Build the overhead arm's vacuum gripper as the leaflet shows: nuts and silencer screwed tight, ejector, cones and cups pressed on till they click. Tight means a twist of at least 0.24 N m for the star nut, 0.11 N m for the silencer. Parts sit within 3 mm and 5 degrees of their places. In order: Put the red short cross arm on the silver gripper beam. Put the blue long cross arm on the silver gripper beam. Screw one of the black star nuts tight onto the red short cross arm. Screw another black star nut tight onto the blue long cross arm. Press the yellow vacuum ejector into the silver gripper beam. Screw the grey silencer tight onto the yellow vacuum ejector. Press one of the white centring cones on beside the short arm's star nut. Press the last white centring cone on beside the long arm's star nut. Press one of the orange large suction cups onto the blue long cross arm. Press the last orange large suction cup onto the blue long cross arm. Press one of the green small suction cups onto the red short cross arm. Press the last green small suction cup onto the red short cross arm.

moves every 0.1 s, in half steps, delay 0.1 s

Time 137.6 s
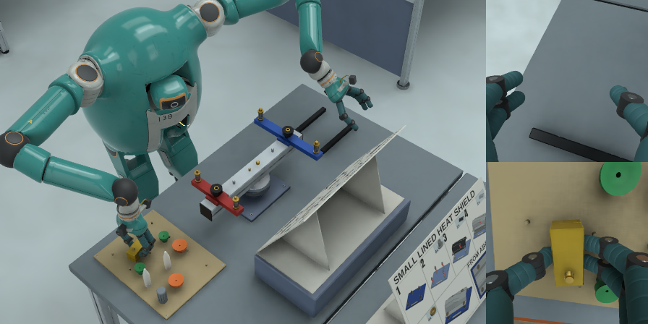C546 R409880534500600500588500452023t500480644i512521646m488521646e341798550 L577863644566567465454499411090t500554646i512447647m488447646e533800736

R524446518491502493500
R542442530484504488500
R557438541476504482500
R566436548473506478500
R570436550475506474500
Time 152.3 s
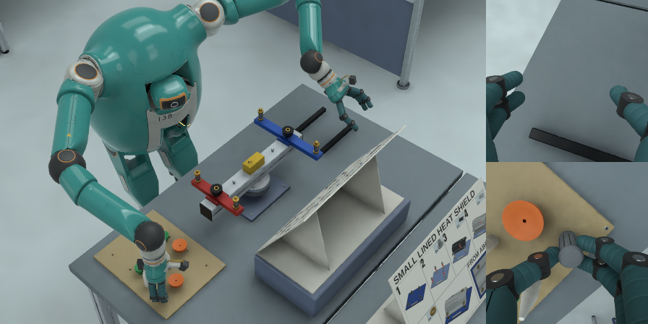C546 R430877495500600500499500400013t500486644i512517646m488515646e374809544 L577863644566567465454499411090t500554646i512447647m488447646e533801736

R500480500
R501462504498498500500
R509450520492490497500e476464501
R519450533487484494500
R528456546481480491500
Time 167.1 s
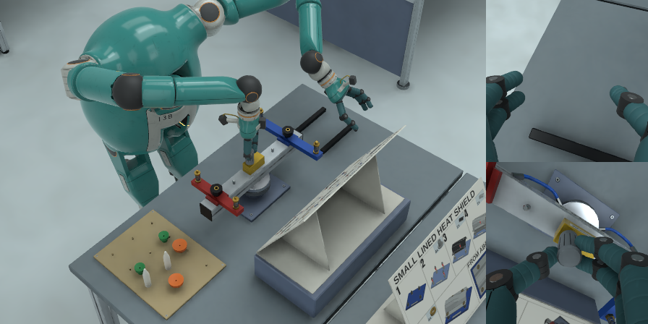C546 R490841584500600500532500595013t500485644i512516646m488515646e418768570 L577863644566567465454499411090t500554646i512447647m488447646e533801736

R495500503500604502500
R497500504500596500500e499472520
R497500504500558500500
R497500504500520502500
hold
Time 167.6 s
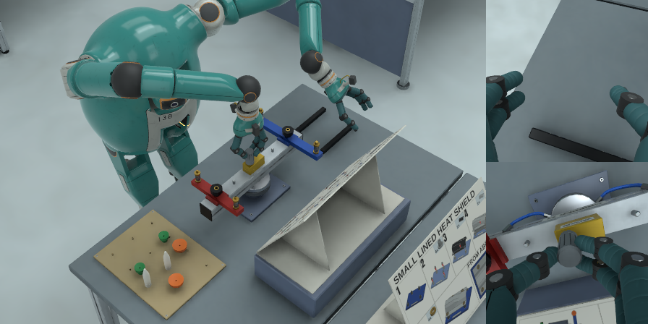C546 R490841585500600500584500555013t500485644i512516646m488515646e418764574 L577863644566567465454499411090t500554646i512447647m488447646e533801736

hold
R498500502500506500500t500519491i500484494m500485494
R500500502500508500500t500501500i500499500m500499500
R500500502500496500500t500499500i500501500m500501500
R500500502500476500500t500498500i500503500m500503500
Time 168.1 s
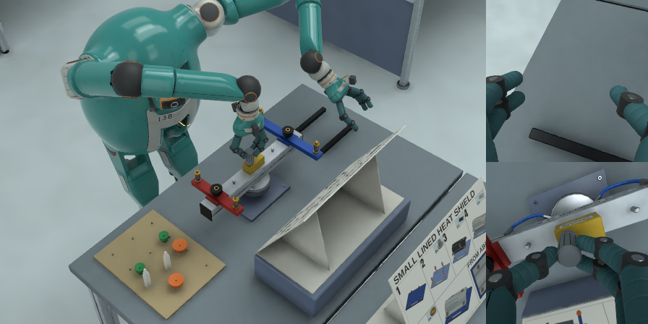C546 R490840585500600500585500553017t500482645i512517647m488516646e418764574 L577863644566567465454499411090t500554646i512447647m488447646e533801736

R498502502500442500500t500497500i500503500m500504500
R500502500500410500500t500496500i500505500m500505500
R502500500500398500500t500495500m500505500
R502498498500396500500
R500498498500396500500
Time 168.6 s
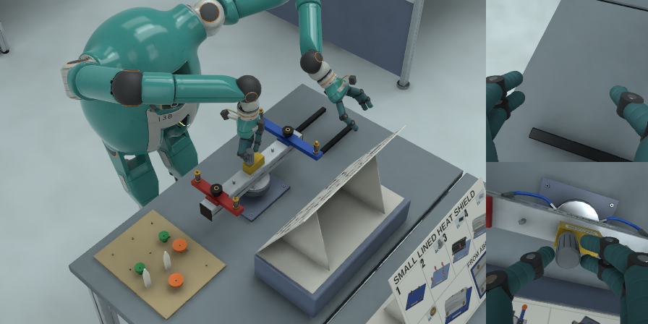C546 R490841585499600500522500598028t500477645i512522647m488522646e418769570 L577863644566567465454499411090t500554646i512447647m488447646e533801736

R500500498500396500500
R502500500500396498500
R502500500500396498500
R502500500500396500500
R500500500500396500500
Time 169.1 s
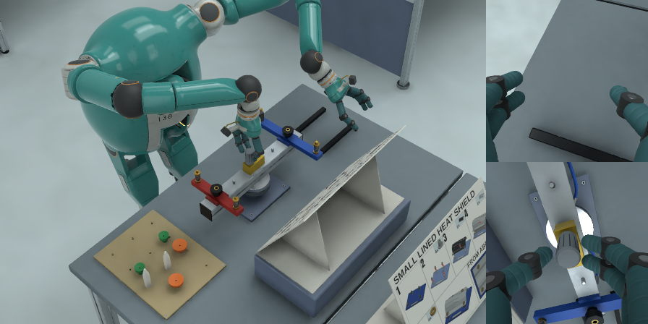C546 R490840585499600500430500571029t500476645i512523647m488523646e418775567 L577863644566567465454499411090t500554646i512447647m488447646e533801736

R502500502500396500500e499514494
R500500502500396500500
R502500502500396500500
R500500500500396498500
R500500500500396498500
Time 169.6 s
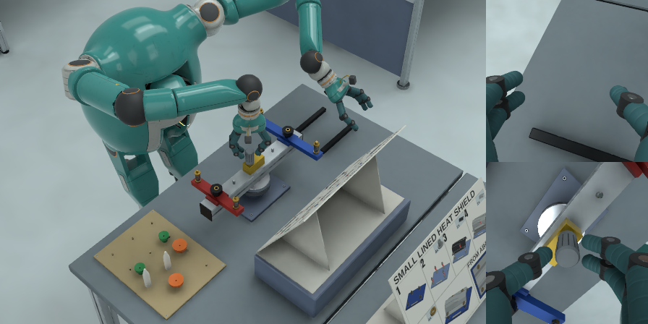C546 R490841585500600500402500480029t500476645i512523647m488523646e419780565 L577863644566567465454499411090t500554646i512447647m488447646e533801736

R500500502500394500500e501510496
R500502502500394500500
R500500502500396500500
R498498500500396500500
R498500500500396500500
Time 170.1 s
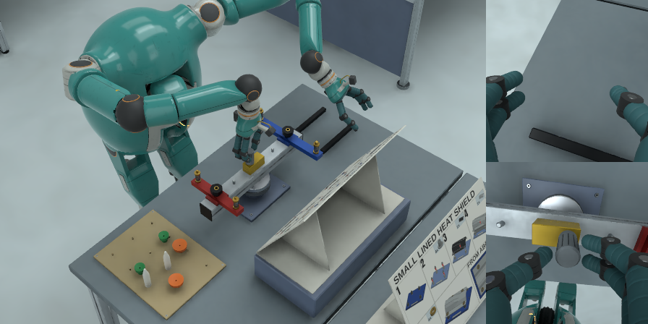C546 R490840585500600500464500407029t500476645i512523647m488523646e419783564 L577863644566567465454499411090t500554646i512447647m488447646e533801736

R498502500500396500500
R498500502500396500500
R500500500500396500500e498508498
R500500500500396500500
R498500500502396500500
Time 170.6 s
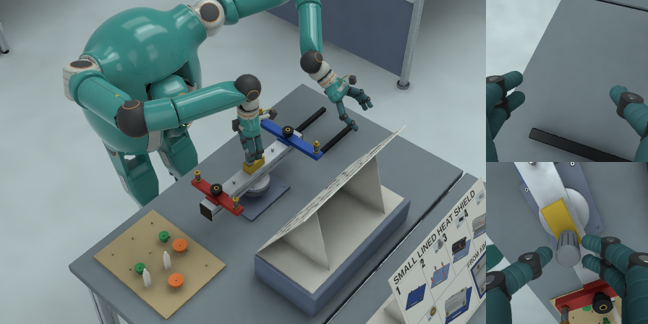C546 R490840585500600499559500419029t500476645i512523647m488523646e419787563 L577863644566567465454499411090t500554646i512447647m488447646e533801736

R498502500502398500500t500503500i500496500m500497500
R500500498500406500500t500504500i500495500m500496500
R500498498500420500500i500495500m500496500
R500500500500448500500t500504500i500495500m500496500
R500500500500474500500t500504500i500495500m500496500
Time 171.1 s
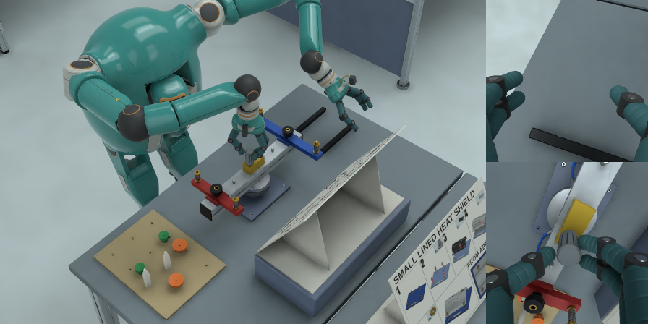C546 R489841585499600500599501484021t500480645i512518647m488519646e419790562 L577863644566567465454499411090t500554646i512447647m488447646e533801736

R500500500500500500500t500504501i500499500m500496501
R500500500500524500500t500499500m500496500
R500502500500558500500t500501500i500498499m500499500
R500502502500588500500t500515494i500487496m500489496e498486502
R500500502500600500500t500529485i500476490m500479490
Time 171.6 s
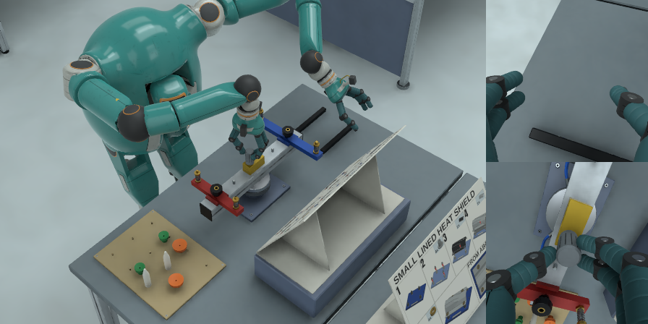C546 R490841585499600500586500449017t500482646i512516647m488517647e419788562 L577863644566567465454499411090t500554646i512447647m488447646e533801736

R500498500500602500500t500537476i500470484m500471484
R500498500500604500500t500535477i500470485m500472485
R500498500500604500500i500470485m500472486
R500498498500604502500t500535478
R500498498500604502500e501482506
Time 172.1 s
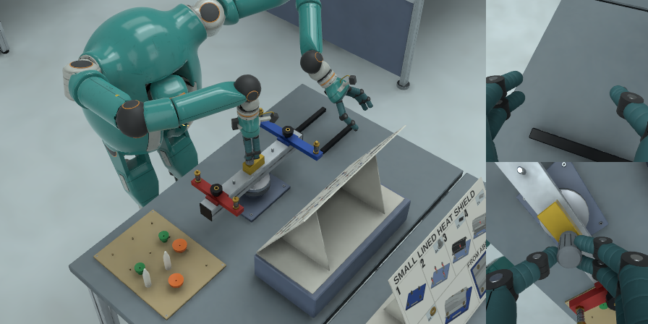C546 R490841586500600500505500400013t500485644i512515646m488515646e419786563 L577863644566567465454499411090t500554646i512447647m488447646e533801736

R500498498500604500500
R500498498500602500500
R500498498500602502500
R498498498500604502500
R498498498500604500500
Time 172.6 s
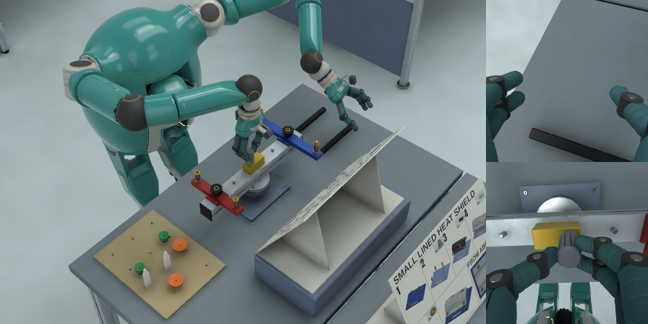C546 R490841585499600500420499440013t500485644i512515646m488515646e419782564 L577863644566567465454499411090t500554646i512447647m488447646e533801736

R498498498500604500500e497480508
R498498498500604500500
R498498498500602500500
R496498497500602500500
R496498499500604502500
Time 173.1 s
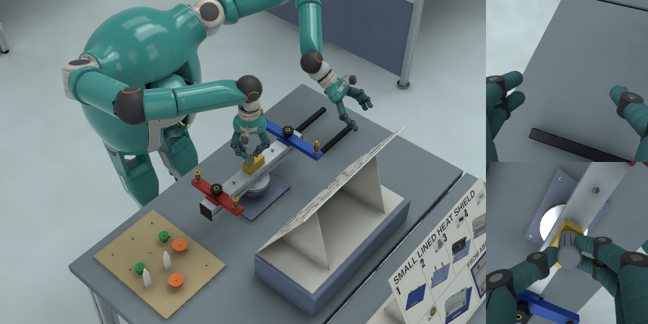C546 R490841585500600500406500533013t500485645i512515646m488515646e418777566 L577863644566567465454499411090t500554646i512447647m488447646e533801736

R496498499500604502500
R496498499500604500500e497476510
R496498499500602500500
R496498501500602500500
R496498501500604500500
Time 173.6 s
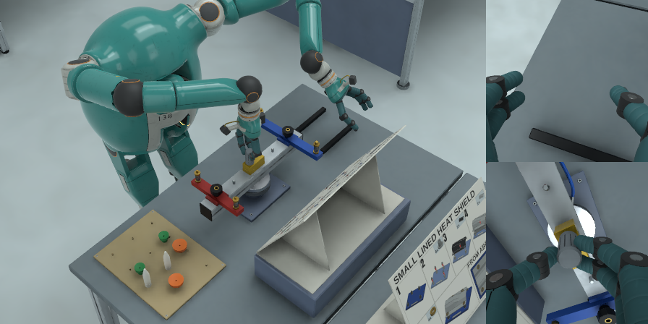C546 R490841584500600500475500597013t500485644i512515646m488515646e418772569 L577863644566567465454499411090t500554646i512447647m488447646e533801736

R496498501500604500500
R498498502500602502500
R498498502500602502500
R497498504500602500500e499472518
R497500504500596500500
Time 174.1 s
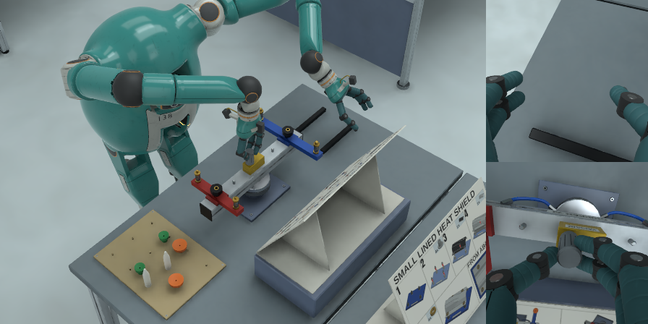C546 R490841585500600500567500574013t500485644i512515646m488515646e418766572 L577863644566567465454499411090t500554646i512447647m488447646e533801736

R498498502500560500500
R500498502
hold
R500498502500500500500
hold
Rt500527485i500477490m500478490
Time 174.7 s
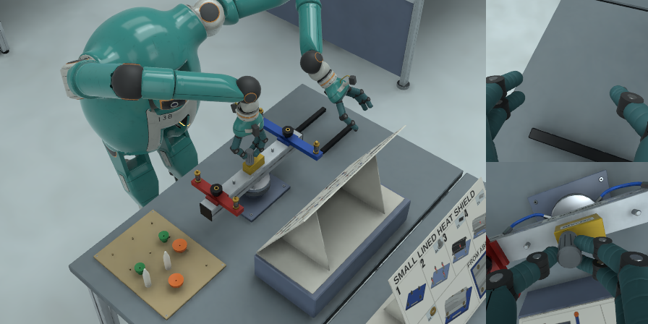C546 R490841585500600500584500554013t500485644i512515646m488515646e418764573 L577863644566567465454499411090t500554646i512447647m488447646e533801736

R500498502500506500500t500510496i500492497m500492497
R500498502500510500500t500499500i500501500m500501500
R500500502500498502500t500498500i500502500m500502500
R500500500500478502500t500497500i500503500m500503500
R500500500500442500500t500497500i500504500m500504500
R500500498500410498500t500495500i500506500m500505500
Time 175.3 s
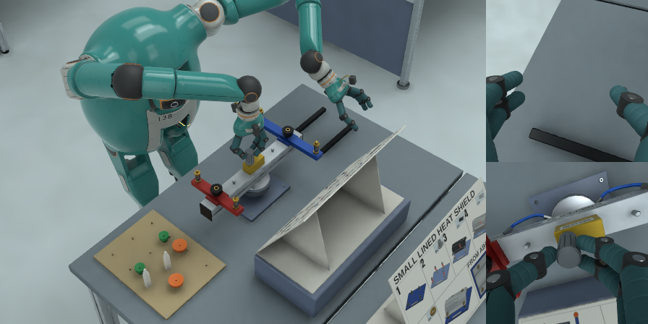C546 R490841585499600500579500562020t500481645i512518647m488518646e418766573 L577863644566567465454499411090t500554646i512447647m488447646e533801736

R500500498500398498500t500494500
R500500498500396500500t500497500i500503500
R502500498500396500500
R502500500500396498500
R502500500500394498500
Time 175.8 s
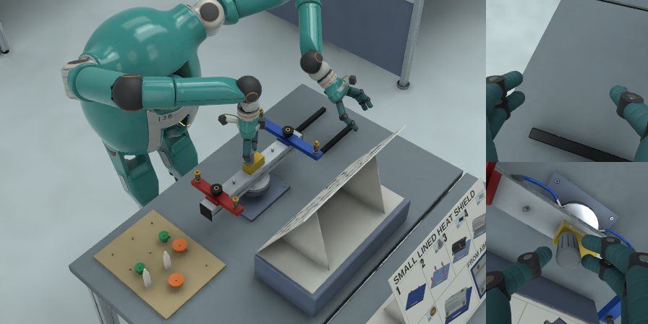C546 R490841585499600500493500600030t500476645i512523647m488523646e418772568 L577863644566567465454499411090t500554646i512447647m488447646e533801736

R500500500500394500500
R502500500500396500500
R502500500500396500500e501514494
R500500502500396500500
R500500502500394498500
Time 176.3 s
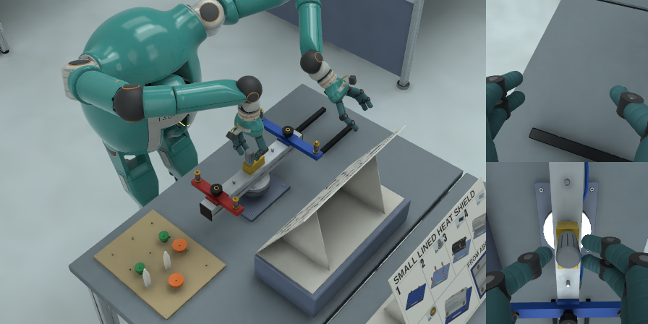C546 R490841585499600500412499548030t500476645i512523647m488523646e419777566 L577863644566567465454499411090t500554646i512447647m488447646e533801736

R500500500500394498500
R500500500500396500500
R500500502500396500500
R500498502500396500500e502508498
R500500502500396500500
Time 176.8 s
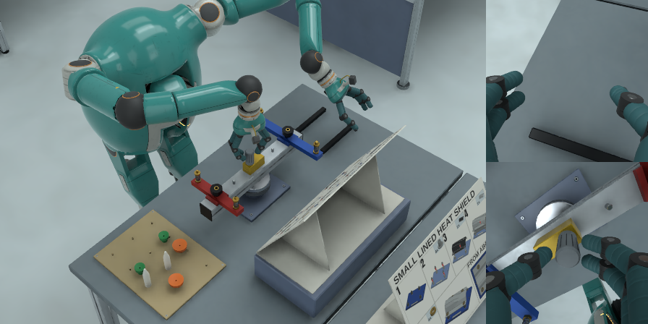C546 R490841585499600500412499452030t500476645i512523647m488523646e419781564 L577863644566567465454499411090t500554646i512447647m488447646e533801736

R500500502500394498500
R498500500500394498500
R498500500500396500500
R500500500500396500500
R500500500500396500500
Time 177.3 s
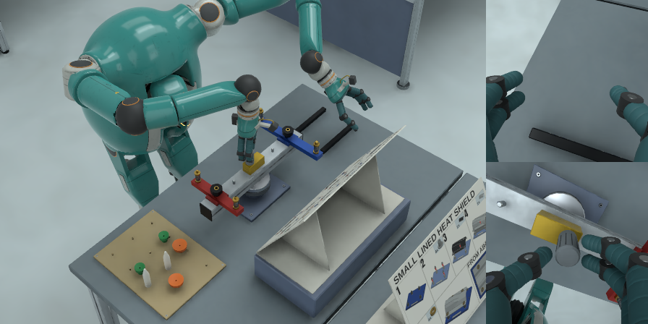C546 R490841585499600500493500400030t500476645i512523647m488523646e419786563 L577863644566567465454499411090t500554646i512447647m488447646e533801736

R498500500500396500500
R498500500500394500500e498506498
R498500500500394500500
R500500500500398500500t500503500i500496500m500496500
R500502500500406500500t500504500i500495500
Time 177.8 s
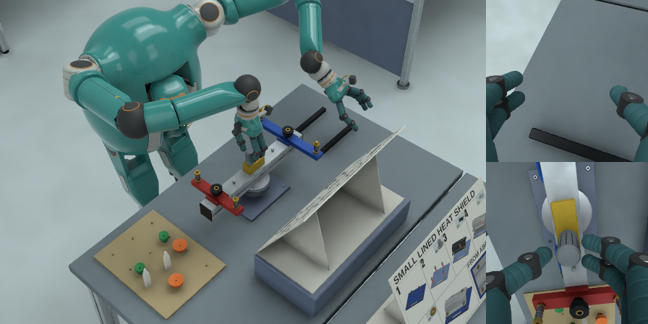C546 R489841585500600500580500440030t500476645i512523647m488523646e419788562 L577863644566567465454499411090t500554646i512447647m488447646e533801736

R500500498500420500500i500495500m500496500
R500500498500448500500t500504500i500495500m500496500
R500500500502474500500t500504500i500495500m500496500
R500500500500500500500t500504500i500495500m500496500
R500500500500524500500t500499500i500500499m500499500
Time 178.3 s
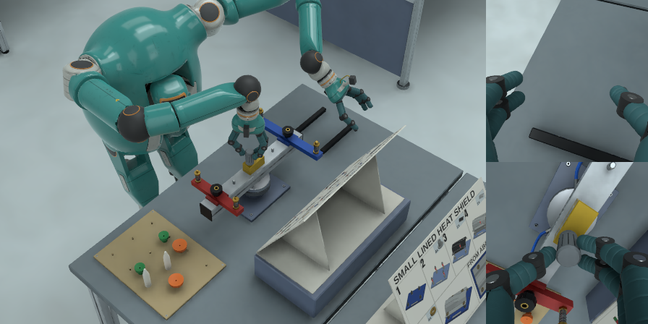C546 R490841585499600500599501487019t500481645i512517647m488517647e419790562 L577863644566567465454499411090t500554646i512447647m488447646e533801736

R500500502500556500500t500513495i500489496m500490497
R500500500500584500500t500527486i500478490m500479491
R500500500500594500500t500536478i500470485m500471485e498484502
R500498500500598500500t500533480i500473486m500474486
R500498500500598502500t500528485i500477490m500478490
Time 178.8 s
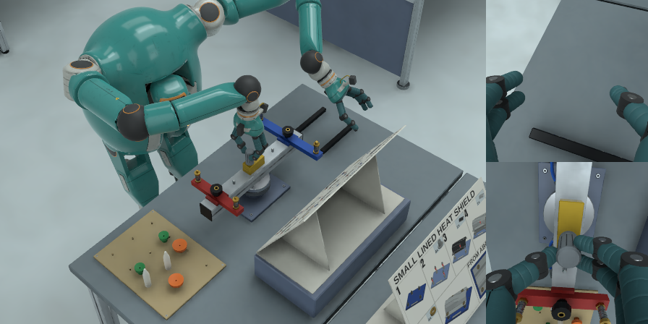C546 R490841585500600500570500429013t500484644i512515646m488515646e419787562 L577863644566567465454499411090t500554646i512447647m488447646e533801736

R500498500500598502500t500526487i500479491m500479491
R500498500500598500500t500527486i500478490
R500498500500598500500t500526486
R500498500500596500500t500527486m500479490
R500498500500596500500t500530483i500475488m500476488
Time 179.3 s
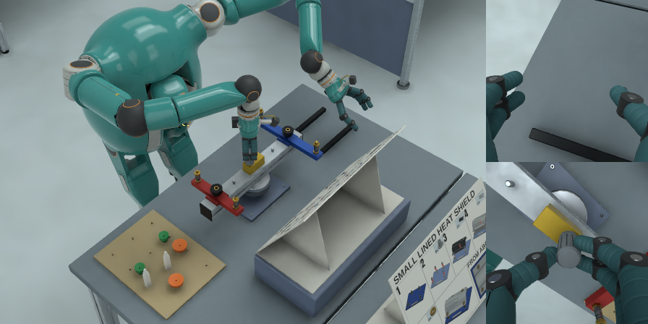C546 R490841586500600500485500401014t500484644i512515646m488515646e419785563 L577863644566567465454499411090t500554646i512447647m488447646e533801736

R500498498500586500500i500476489e499484506
R500498498500574500500t500527486i500478490m500479490
R500498500500562500500t500530483i500476488m500476488
R498498500500548500500i500476489
R498498500500528500500t500525487i500480491m500480491
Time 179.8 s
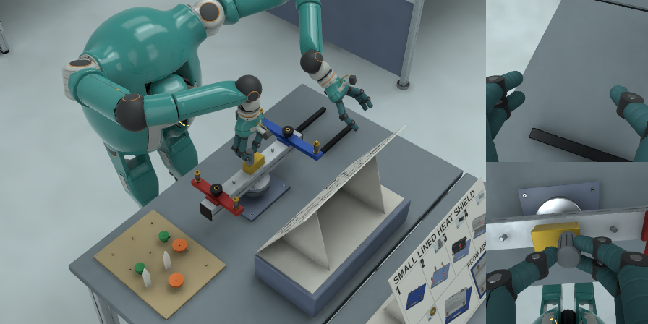C546 R490841585500600500424500435013t500484644i512514646m488515646e419782564 L577863644566567465454499411090t500554646i512447647m488447646e533801736

Rt500528484i500477489m500477489
Rt500532481i500474487m500474487
Rt500535478i500472485m500472485
R498498500502504500500
R498498500502520500500i500472486
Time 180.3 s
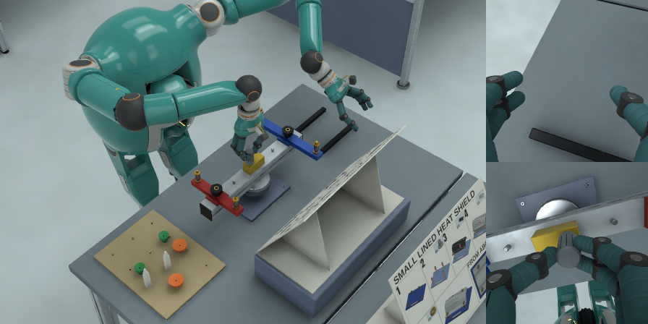C546 R490841585500600500418500443013t500484644i512514646m488515646e419782564 L577863644566567465454499411090t500554646i512447647m488447646e533801736

R498498500500536500500
R498498500500538500500
R498498500500532500500
R498498500500520500500
hold
